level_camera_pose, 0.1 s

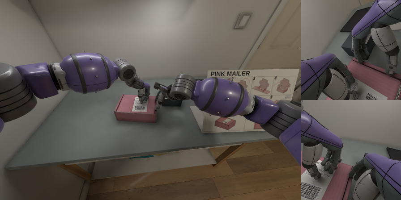R 36 368 392, -38 92 3, 14 3 99, 62, tips 15 7 124, 21 84 126, 4 85 126, -12 85 122. L -38 365 415, -6 99 -9, -57 -11 -82, 17, tips 15 -32 125, 21 -66 126, 4 -62 126, -13 -62 121. Base. Head -9 41. Camera 1237, 0 66 75, 100 0 0
R509592348462592503514503599062t500500500i500500500m500500500r500500500 L490591354494599491443489418017t500500500i500500500m500500500r500500500 B500500500 E500500

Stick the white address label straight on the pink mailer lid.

R509594348463593502514503599061t499502501i499501500 L489593346493599490443488419017i501500500m500500499
